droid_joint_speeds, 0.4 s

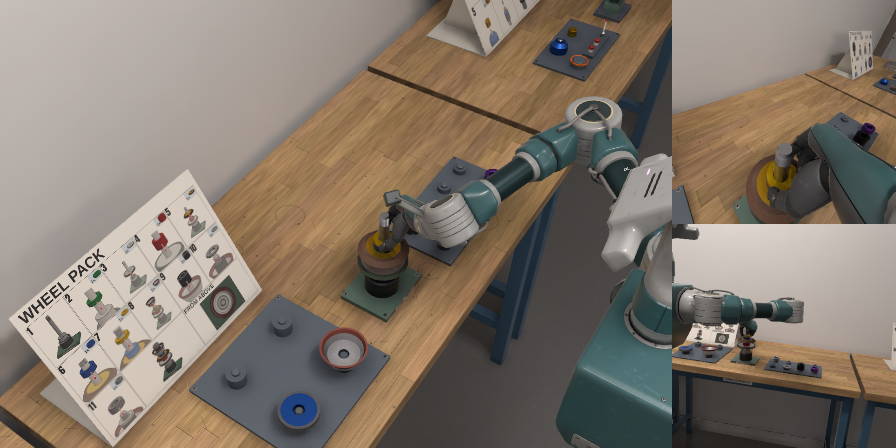R joints 88 50 -97 123 -141 92 -36, 554 -151 148, 43 25 -87, 52 -86 0, 21, tips 15 21 124, 15 69 125, 6 44 63, -10 42 56, -22 41 51. Torso joints 745. Base. Camera 32 709 1244, 41 -55 -73, -81 -58 -2

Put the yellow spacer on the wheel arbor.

[0.00, 0.00, 0.00, 0.00, 0.00, 0.00, 0.00, 0.76, -0.003, -0.042, 0.007, -0.005, 0.041, 0.010, 0.000, 0.000, 0.000, 0.000, 0.000, -0.001, -0.001, -0.002, 0.000, 0.000, 0.000, 0.000, 0.000]
